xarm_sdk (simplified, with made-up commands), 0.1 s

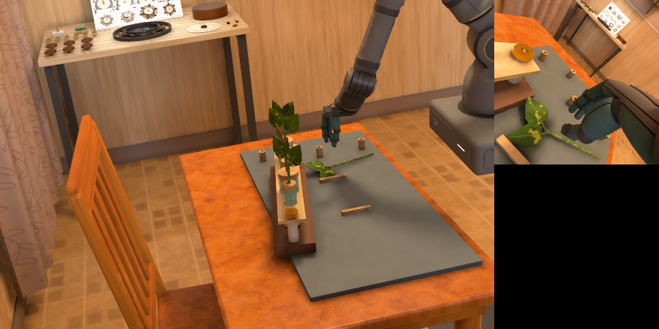R 420 -133 98, 11 0 -99, 22 -98 2, 19, tips 12 24 104, 18 55 105, 3 55 105. Base. Camera 752 1483 845, -6 -90 -43, -99 12 -11
arm.set_servo_cartesian([419.6, -133.1, 98.0, 178.8, -6.3, 12.7])
arm.set_gripper_position(196)
arm.move_thumb(12.2, 23.7, 104.1)
arm.move_index(17.7, 55.1, 105.2)
arm.move_middle(2.9, 54.6, 105.5)
base.move(0.0, 0.0, 0.0)

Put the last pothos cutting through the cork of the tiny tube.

arm.set_servo_cartesian([410.5, -138.4, 76.7, 179.6, -3.3, 21.2])
arm.set_gripper_position(195)
arm.move_thumb(12.4, 24.3, 104.2)
arm.move_index(17.7, 55.2, 105.2)
arm.move_middle(3.0, 54.1, 105.4)
base.move(0.2, 0.1, 0.0)
